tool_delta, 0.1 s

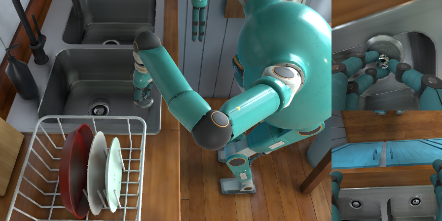R 106 719 917, 0 100 0, -2 0 -100, 126, tips 0 -75 146, 12 74 147, -12 74 147. L -84 816 663, -13 99 3, -35 -2 -93, 3, tips 0 9 144, 12 -19 147, -12 -3 144. Camera 1775, 0 80 60, 100 0 0

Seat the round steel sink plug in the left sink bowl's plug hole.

R500500500500500500500 L451496524500499500497t500483491i500524490m500502499
